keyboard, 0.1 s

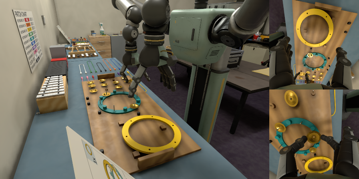R -13 312 776, 3 100 1, 98 -3 19, 38, tips 0 -29 144, 23 85 142, 0 26 146, -23 85 142. L 57 226 477, 0 100 0, -90 0 -43, 126, tips 0 76 145, 23 -74 147, 0 -74 147, -23 -74 147. Base. Camera 1239, 0 43 90, 100 0 0

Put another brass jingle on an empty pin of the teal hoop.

R> d6 s10 x15
